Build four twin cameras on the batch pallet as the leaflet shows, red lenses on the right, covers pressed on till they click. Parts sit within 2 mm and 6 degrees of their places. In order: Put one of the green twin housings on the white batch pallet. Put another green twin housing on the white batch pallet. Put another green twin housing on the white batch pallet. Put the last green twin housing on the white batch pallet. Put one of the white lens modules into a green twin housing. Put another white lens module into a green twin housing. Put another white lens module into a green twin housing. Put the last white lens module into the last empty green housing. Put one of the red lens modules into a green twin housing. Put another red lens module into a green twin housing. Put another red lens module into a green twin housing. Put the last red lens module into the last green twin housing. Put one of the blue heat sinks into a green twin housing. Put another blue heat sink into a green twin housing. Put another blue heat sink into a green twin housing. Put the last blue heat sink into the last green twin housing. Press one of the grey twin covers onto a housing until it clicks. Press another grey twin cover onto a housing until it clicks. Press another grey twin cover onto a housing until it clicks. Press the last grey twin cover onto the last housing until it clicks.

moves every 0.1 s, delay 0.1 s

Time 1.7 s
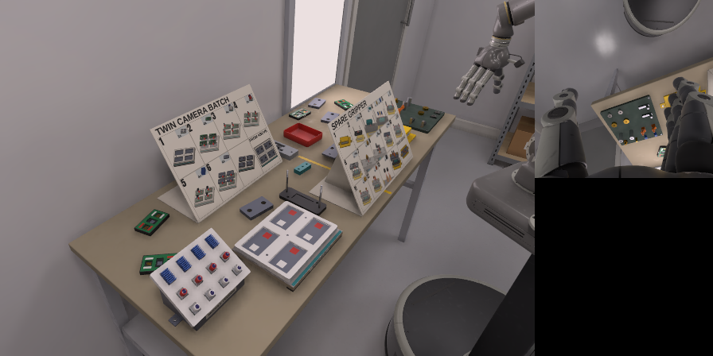C536 R701635577500600500411500455152t500408676i530590678m500590678r470590678e694531484

hold
R500498500
R500492500e500492500
R500484500e500483500
R500478500e500479500
R500474500e500479498
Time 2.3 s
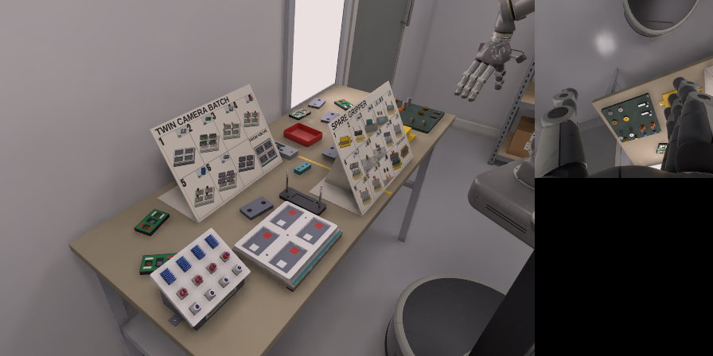C536 R701630577500600500411500455152t500408676i530590678m500590678r470590678e694528484

R500475500e500479498
R500479500e500480500
R500482500e500480501
R500481500e500480501
R500480499e500480500
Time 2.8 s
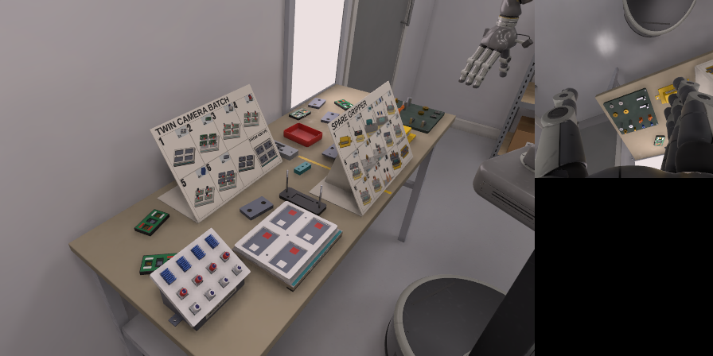C536 R701618577500600500411500455152t500408676i530590678m500590678r470590678e694516484

R500480500e500480500
R500481500e500480501
R500485500e500480502
R500491500e500486502
hold
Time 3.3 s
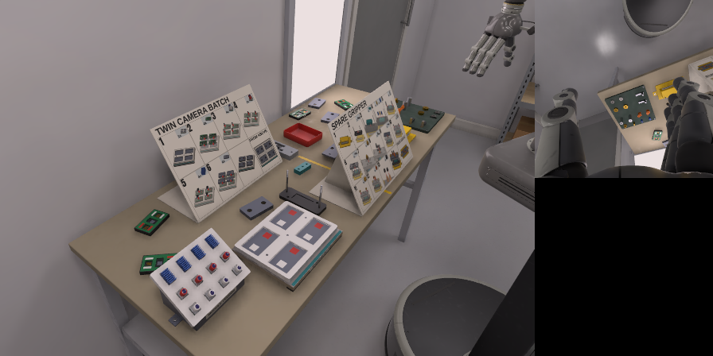C536 R701607577500600500411500455152t500408676i530590678m500590678r470590678e694505484

hold
hold
hold
hold
B503500502
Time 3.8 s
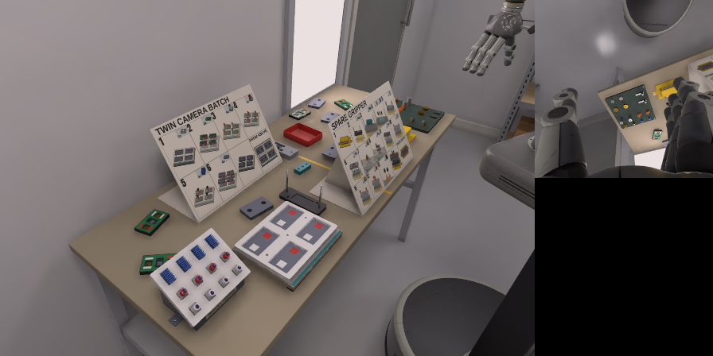C536 R701607577500600500411500455152t500408676i530590678m500590678r470590678e694504484

B513500508
B527500517
B539501525
B549501531
R499500500 B557502535
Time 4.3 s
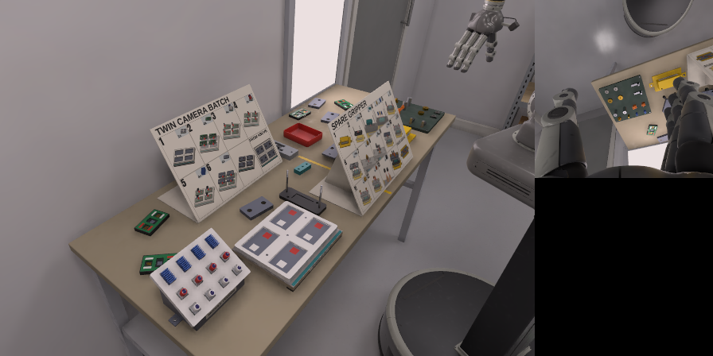C536 R687607589500600500413500450152t500408676i530590678m500590678r470590678e687504493

B560502538
B560502537
B557502534
B550502531
B540501524
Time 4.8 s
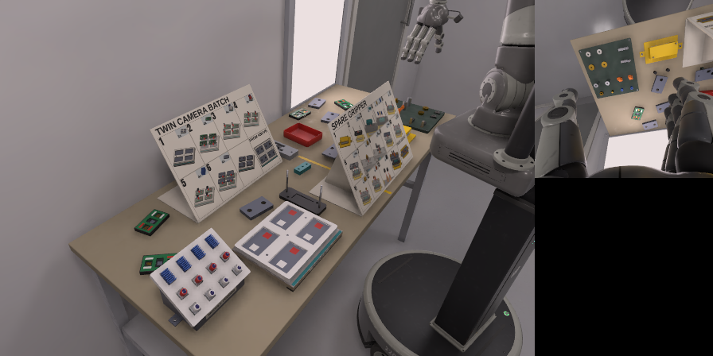C536 R650607613500600500421500439152t500408676i530590678m500590678r470590678e664504519

B527501516
B513500508
hold
hold
hold
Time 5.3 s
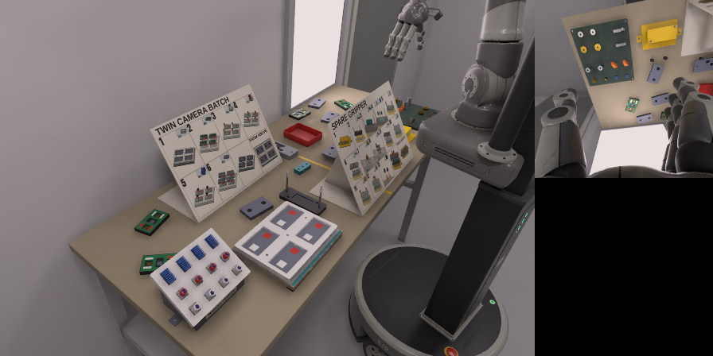C536 R639607620500600500424500435152t500408676i530590678m500590678r470590678e654504528

hold
R490504501500502500500t500506500i500494500m500494500r500494500
R479509501500505500500t500512500i500488500m500488500r500488500
R466515503500509500500i500489500m500489500r500489500
R458519504500512500500t500510499i500490499m500490499r500490499
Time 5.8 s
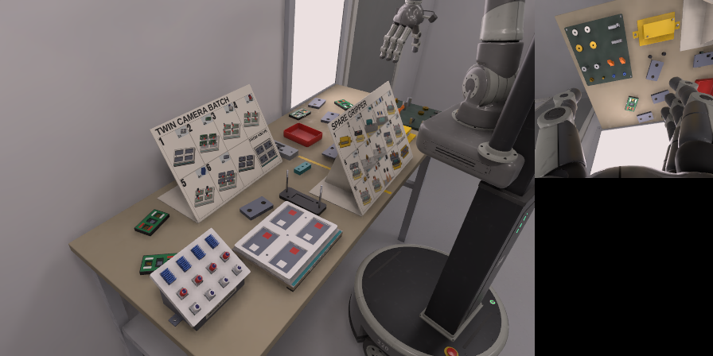C536 R634609620500600500421500438147t500413677i530584679m500584679r470584679e653504530

R455521504500515500500t500508499i500490499m500490499r500490499
R454521504500517500500t500507500i500489500m500489500r500489500
R453520504501518500500t500506500i500488500m500488500r500488500
R453521504501519501500t500507500i500488500m500488500r500487500
R454521504501520501500t500507500i500488500m500488500r500488500
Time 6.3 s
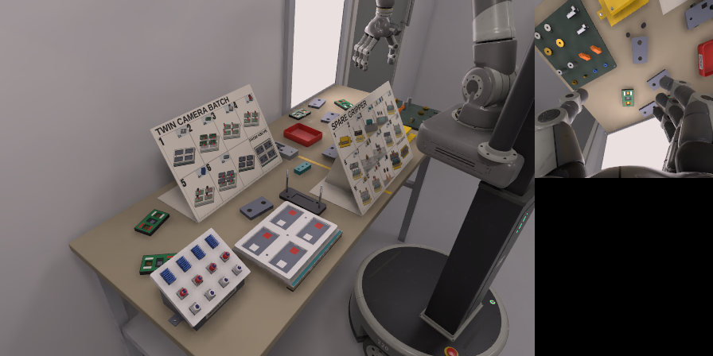C536 R610620622501600500407501464118t500426676i530567678m500567678r470567678e644509540

R454521504500521501500t500508499i500488500m500488500r500488500
R453520504500522501500t500509499i500488500m500488500r500488500
R453520504501523500500t500510500i500488500m500488500r500488500
R454521504501522500500t500510500i500488500m500488500r500488500
R454521504501522501500t500511500i500488500m500488500r500488500
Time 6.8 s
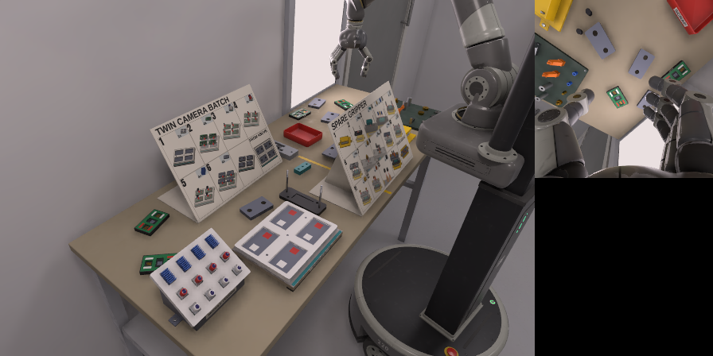C536 R581633624501600499400501509086t500438676i530548678m500548678r470547678e629518549

R454521505501522501500t500511500i500488500m500488500r500488500
R453521505501521501500t500510500i500495500m500495500r500495500
R453521504500520501500t500512500i500495500m500495500r500495500
R454521504501519501500t500512500
R455522504501517501500t500512500
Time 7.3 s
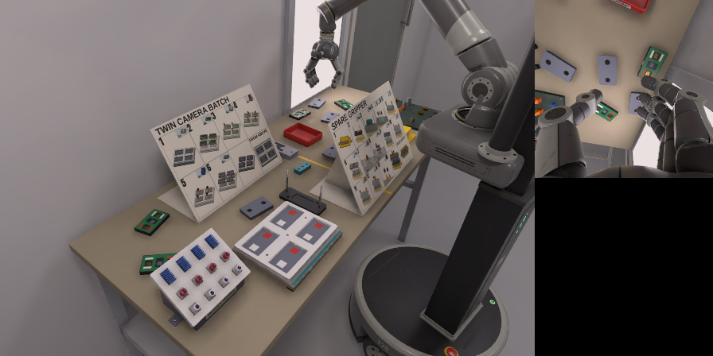C536 R556645626500600499412501548060t500453676i530536678m500536678r470535678e612532555

R456524504501515500500t500503500i500498500m500498500r500498500
R461528504501513500500t500510498i500493499m500493499r500493499
R468530504501510501500t500501500i500499500m500499500r500499500
R482528503501506501500t500511498i500496499m500496499r500496499
R492522503t500501501i500503501m500507501r500503501
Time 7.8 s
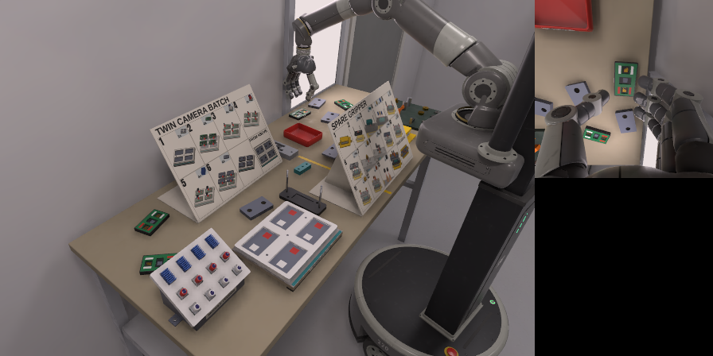C536 R536659627501600500427501569038t500463675i530531678m500525677r470531678e596552559

R495514503499499500500i500503500m500512501r500503500
R496507503t500498501m500515502
Rm500516501r500504500
R496501503m500517500
Rm500517500
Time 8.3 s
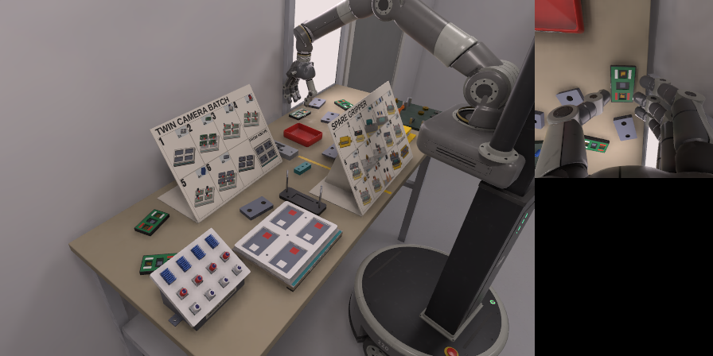C536 R535664627498600502428497570039t500465676i530534678m500527678r470533678e596553559

Rm500518500
R495502504m500519500
R495511506497497495500m500519500r500499500
R496521507496497494500m500519499
R495526508496497494500m500519499
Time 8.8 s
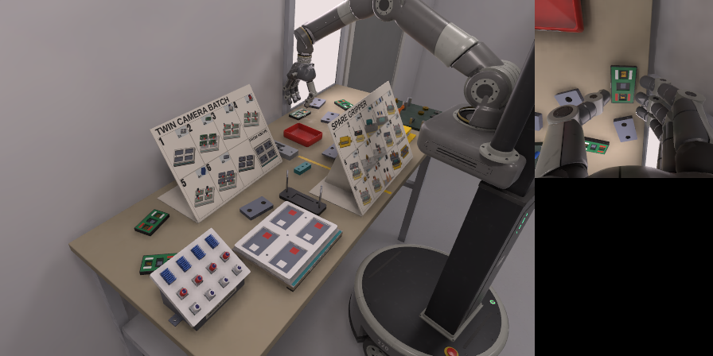C536 R536666627497600502428496569042t500465676i530534678m500530678r470535678e596553560

R495523507496497494500m500520499
R494517507
R493513508m500519499
R493509509
R493505509
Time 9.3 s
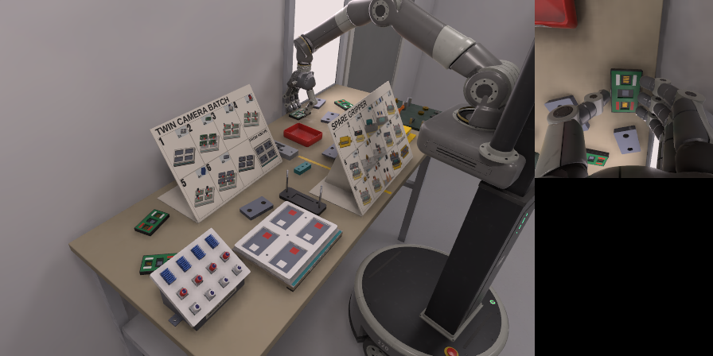C536 R536674627498600501428498569047t500465676i530534678m500535678r470534678e594558561

Rm500516500
hold
Rm500514500
Rm500512499
Rm500511499
Rm500510499
R492502510
R492492510m500510499
R492481510
R492472509m500514500
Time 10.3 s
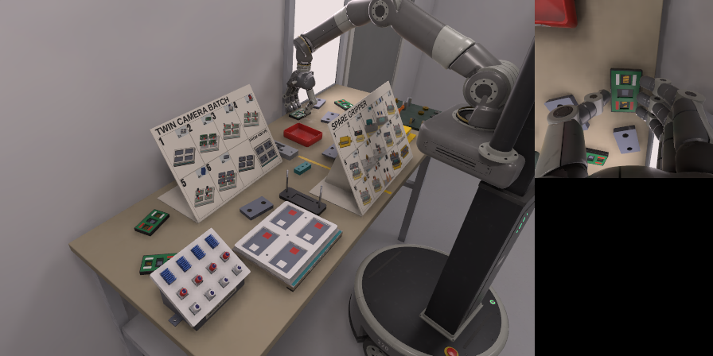C536 R536674627499600501427499568042t500465676i530534678m500530678r470534678e594558561

R492468508
R492477507m500521500
Rm500522500
Rm500523499
Rm500525499
Rm500526499
Rm500528499
R493492507t500504500i500496500m500508501r500496500
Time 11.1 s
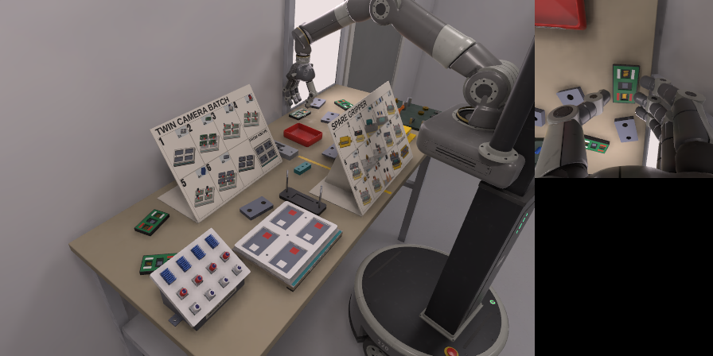C536 R536666627501600499427501568040t500465676i530534678m500528678r470534678e595556561

R496492504t500512500i500489500m500492501r500488500
R500492501t500512500i500489500m500490500
R505496497t500512500i500489500m500488500r500488500
R509502494t500512500i500488500m500494500r500488500
R507502497499500499500t500505500i500489500m500495500r500495500
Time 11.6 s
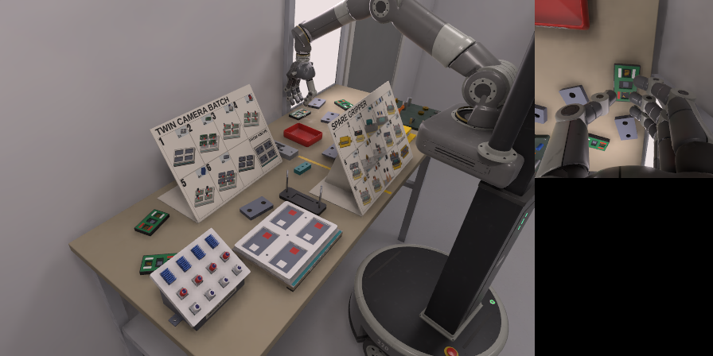C536 R537665627502600499426502567020t500475676i530523678m500519678r470522678e595555560

Rt500505500i500495500m500497500r500495500
R501500500t500501500i500500499m500499500r500499500
Rt500507498i500499499m500496499r500496499
Rt500503500i500498500m500499500r500497500
Rt500506498i500497500m500497499r500497499
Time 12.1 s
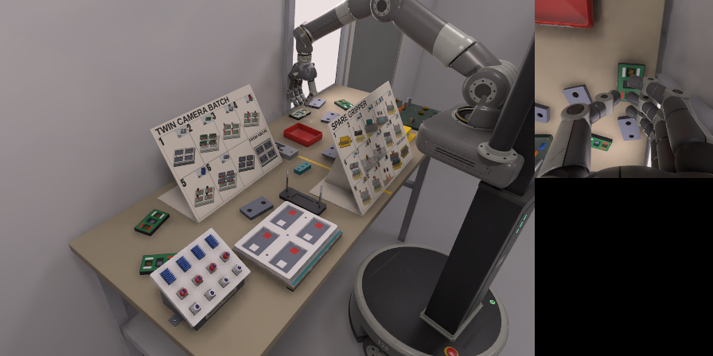C536 R538665626503600499426503567006t500484675i530515677m500513678r470514678e595554560

R500502499t500511496i500494499m500494498r500494498
R500510499500500501500t500499500i500499500m500501500r500500501
R499519498501501502500m500502501r500501501
R500521499501501502500t500495502i500502501
R500516499
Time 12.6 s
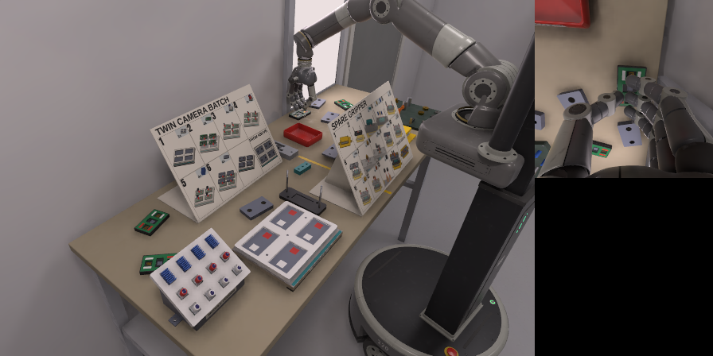C536 R538671626501600499427501568002t500487675i530512677m500512678r470512678e595555560

R501511500501500501500
R501509500
R504505497
R508501494
R510500492
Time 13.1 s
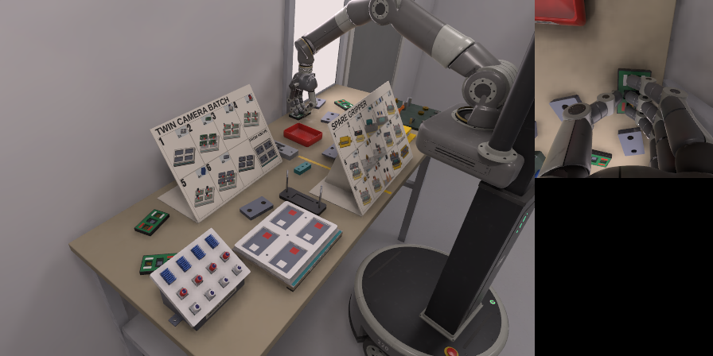C536 R539676625500600500427500568004t500486675i530513678m500513678r470513678e595556561

R510499492
R509500493
R508500494
R506499496
R502497499
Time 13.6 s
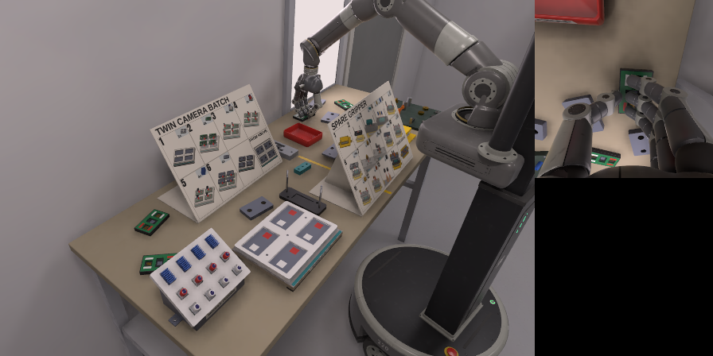C536 R544676621500600500427500568004t500485675i530513678m500513678r470513678e597551559

R500492500
R500487500
R500490500
hold
hold
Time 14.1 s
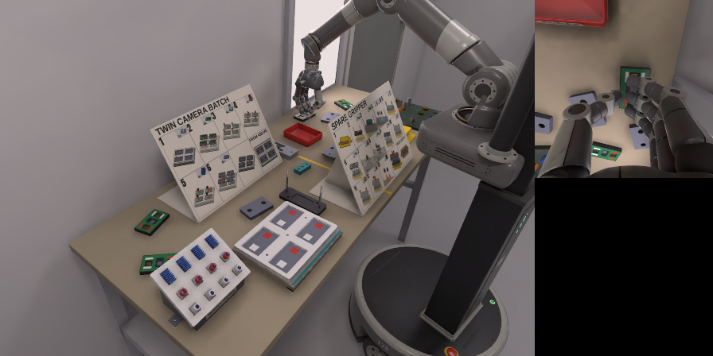C536 R544672621500600500427500568004t500485675i530513678m500513678r470513678e598548558

hold
hold
R496500504t500491500i500509500m500509500r500509500
R492501507t500483500i500517500m500517500r500517500
R491502508t500480500i500520500m500519500r500519500
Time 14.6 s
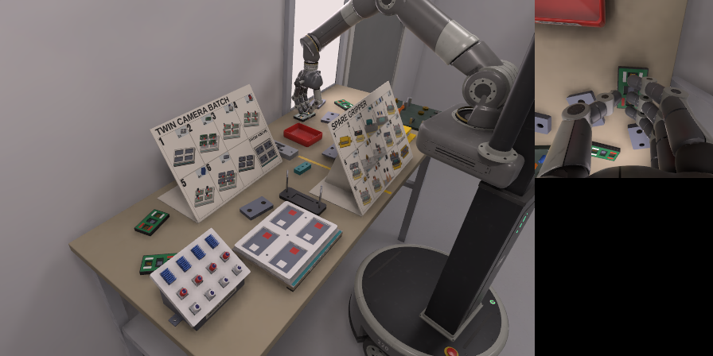C536 R543672622500600500427500568011t500482676i530516678m500516678r470516678e598549559

R492501507m500514500r500514500
R495500504r500508500
hold
hold
hold
hold
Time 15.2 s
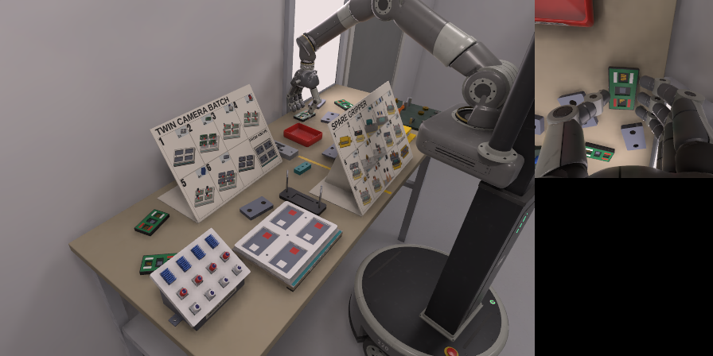C536 R540672624500600500427500568046t500464676i530534678m500533678r470534678e596553560

R500504500
R500508501
R501508501
R501506500
hold
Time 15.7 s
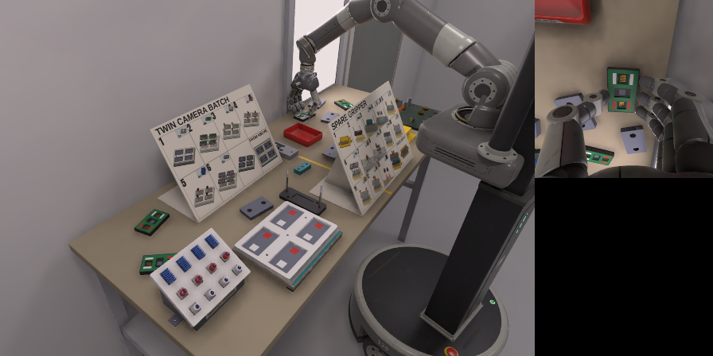C536 R541675624500600500427500568046t500464676i530534678m500533678r470534678e596554561

R500501500
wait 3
Rt500508500i500492500m500491500r500491500
Rt500512500i500488500m500488500r500488500
Rt500501500i500499500m500499500r500499500
Rt500504499i500498499m500498499r500498499
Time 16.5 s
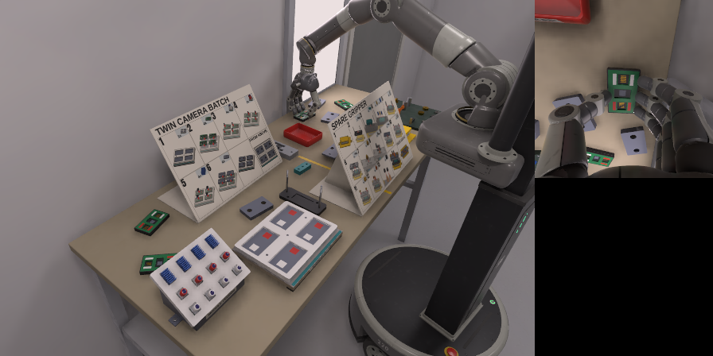C536 R541675624500600500427500568035t500469676i530528678m500528678r470528678e596555561

Rt500507498i500497499m500496499r500497499
Rt500511498i500493499m500493499r500493499
Rt500509498m500494499r500494499
Ri500495499
hold
R500499500
R500496500
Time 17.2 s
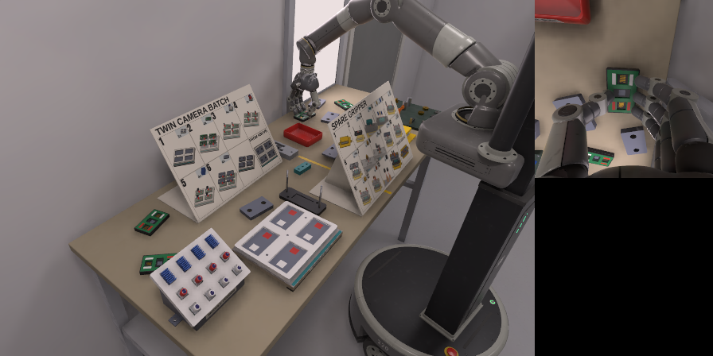C536 R541675624500600500427500568031t500472676i530526678m500526678r470526678e596555561

R500490500
R500485500
R500483500
R500486500
R500493500
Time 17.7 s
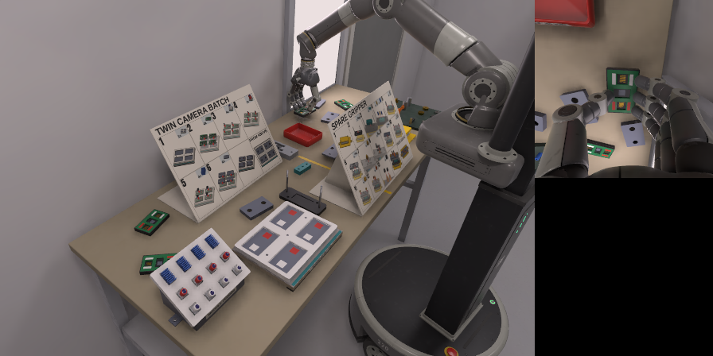C536 R540669624500600500427500568031t500472676i530526678m500526678r470526678e597552560

hold
hold
hold
hold
R500489497
R499479493
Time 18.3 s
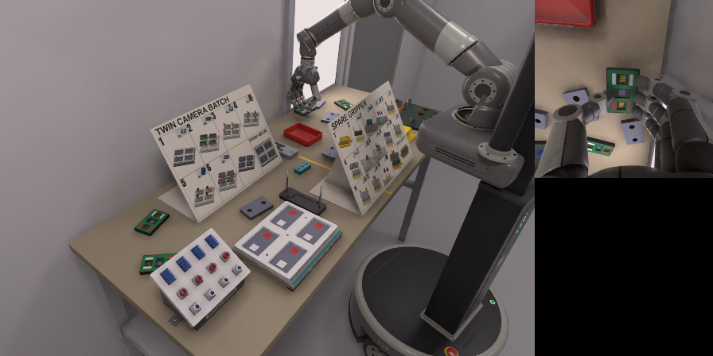C536 R540668624500600500427500568031t500472676i530526678m500526678r470526678e597551559

R498471488
R498470484
R496467477
R495466470
R494468462499499499500
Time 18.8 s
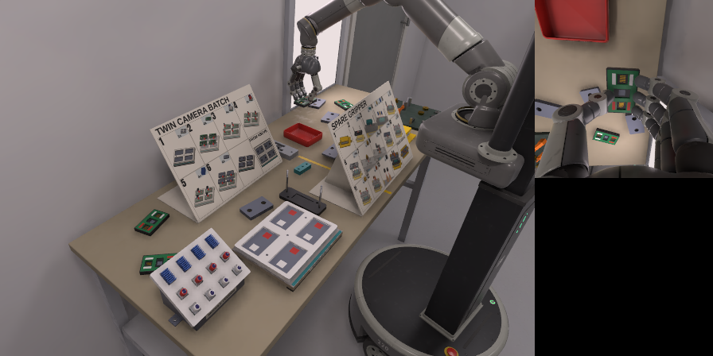C536 R539653617500600500427500568031t500472676i530526678m500526678r470526678e600540552

R493472457499499499500
R492477454500499500500
R492480452500499500500
R492484450
R492487449499499499500
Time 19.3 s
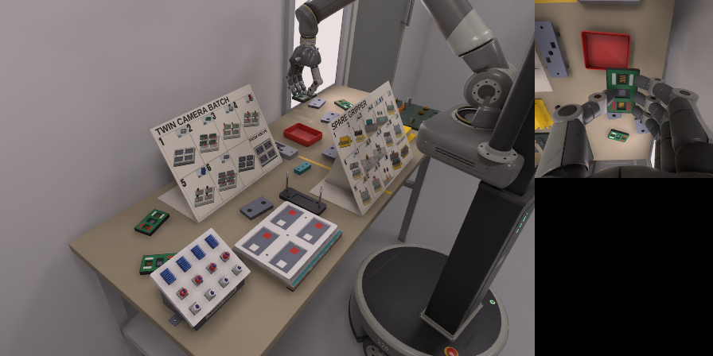C536 R536639593499600501426499567031t500472676i530526678m500526678r470526678e604525537

R492489449
R491491449
R491493448499499500500
R491494448
R492494448500499499500
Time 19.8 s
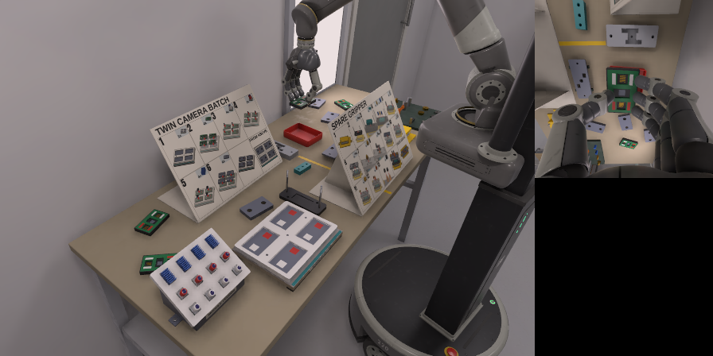C536 R531633565500600500425500566031t500472676i530526678m500526678r470526678e607517523

R492495448
R492497448499499500500
R491498449499499500500
R492500448
R491500448500499500500
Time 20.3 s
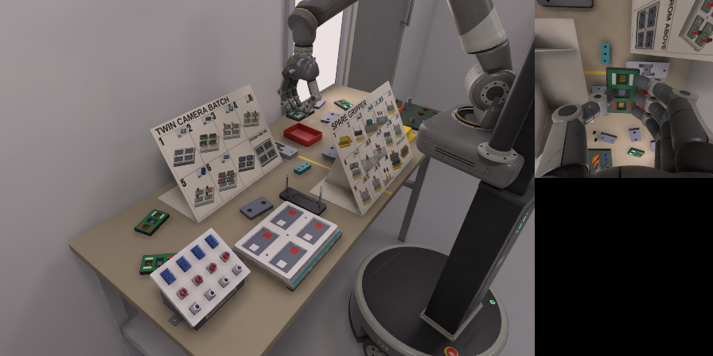C536 R527631539500600500424500565031t500472676i530526678m500526678r470526678e609513512

R491501448
R492503448499499500500
R492505448
R492507449
R492509449500499500500
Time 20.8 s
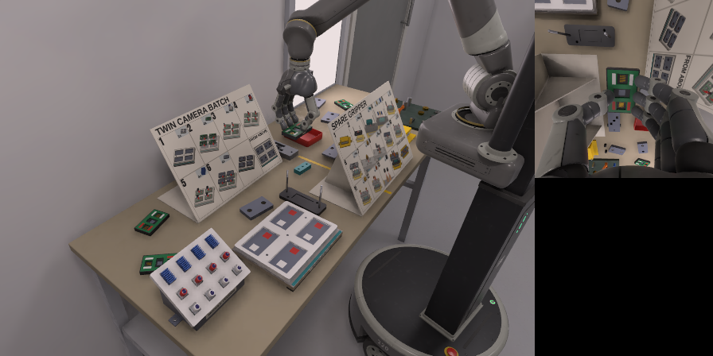C536 R522633507500600500423500564031t500472676i530526678m500526678r470526678e607513503

R492511449
R492514450
R492518452499499501500
R492521453
R493524454500499500500
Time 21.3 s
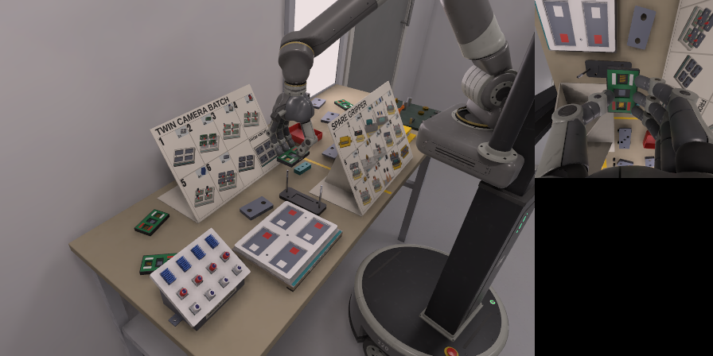C536 R518640479500600500422500563031t500472676i530526678m500526678r470526678e600518493

R493527456
R493530459e482519476
R494532463499499501500
R495532467
R496526475
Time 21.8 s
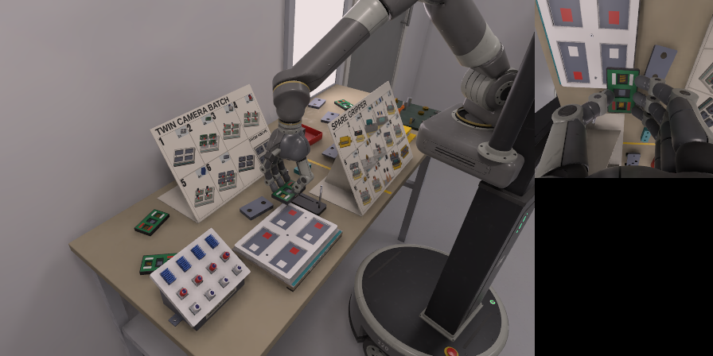C536 R514656456501600500421501561031t500472676i530526678m500526678r470526678e590528481

R497519483
R499510491
hold
hold
hold
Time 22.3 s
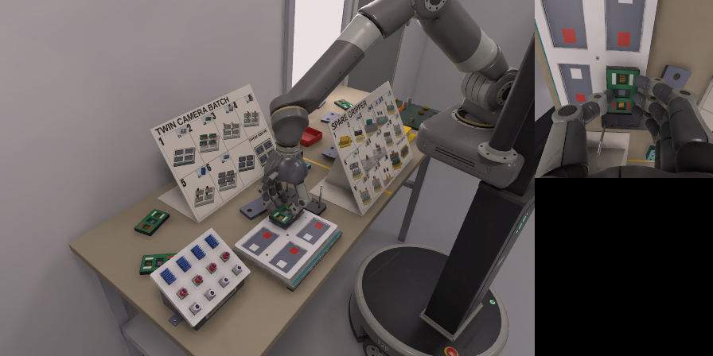C536 R513665447500600500421500561031t500472676i530526678m500526678r470526678e585534476

hold
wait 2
R501499501
hold
R500499501
hold
